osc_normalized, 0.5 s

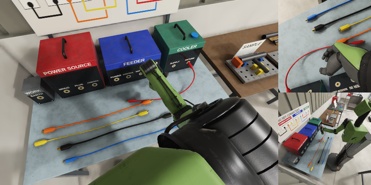R 436 -426 136, 16 -83 -54, -28 48 -83, 31, tips 15 24 124, 24 69 125, 6 69 125, -10 41 66. Base. Head -33 58. Camera 113 -38 799, 44 -29 -85, -55 -84 0

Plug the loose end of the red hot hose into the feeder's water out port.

[-0.003, -0.001, 0.000, 0.000, 0.000, 0.000, 0.36, 0.000, 0.000, 0.000, 0.000, 0.000, 0.000, 0.000, 0.000, 0.000, 0.000, 0.000, 0.000, 0.139, 0.002, 0.063, 0.000, 0.000]
